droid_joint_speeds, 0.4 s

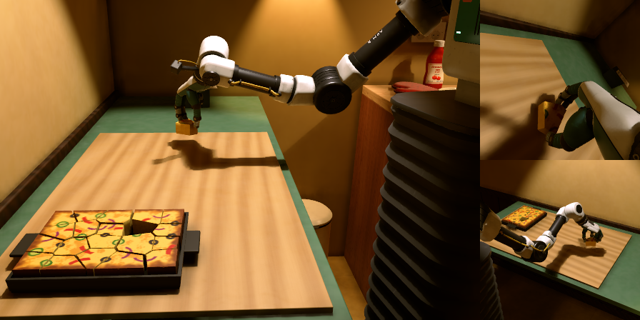R joints 31 24 74 -10 -85 56, 528 -506 96, 0 0 -100, 41 -91 -1, 52, tips 15 13 124, 24 79 125, 7 80 125, -10 42 56, -22 42 51. Torso joints 422. Base. Camera 686 706 439, -23 -91 -36, -97 24 1

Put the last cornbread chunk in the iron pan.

[0.00, -0.01, 0.00, -0.02, 0.00, 0.00, 0.61, 0.000, 0.000, 0.000, 0.000, 0.000, 0.000, 0.000, 0.000, 0.000, 0.000, 0.000, 0.000, 0.000, 0.000, 0.000, 0.000, -0.010, 0.019, 0.256]
